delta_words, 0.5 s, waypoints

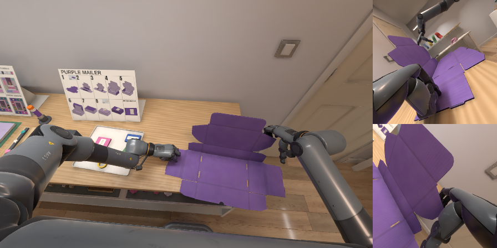R 370 604 332, 1 100 0, -22 0 98, 96, tips 19 -30 114, 27 81 105, 6 85 111, -16 79 106. L -53 768 338, 48 87 2, -87 48 -4, 0, tips 23 -44 81, 23 -43 122, 6 -44 75, -13 -40 67. Base. Camera 1604, 0 81 59, 100 0 0

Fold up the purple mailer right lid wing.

R left 11 down 4 near 66 ccw 6 close 1t500499499i500501501m500500500r500500499 L left 3 down 9 tipleft 1t500499500i499508495m500500500r500500500 B500500500
